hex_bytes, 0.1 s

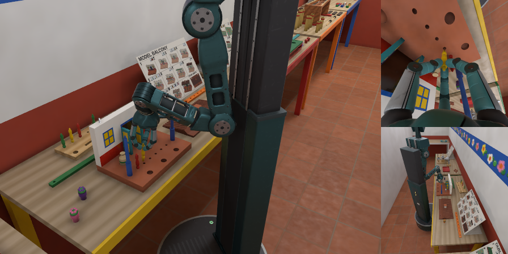R -173 665 943, -17 98 -7, -13 -9 -99, 7, tips 0 -13 152, 10 6 152, -10 6 152. Base. Camera 774, 0 53 85, 100 0 0

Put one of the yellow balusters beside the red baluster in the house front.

8008008007FF7FF80BFFF800800800800800800800800800800800800
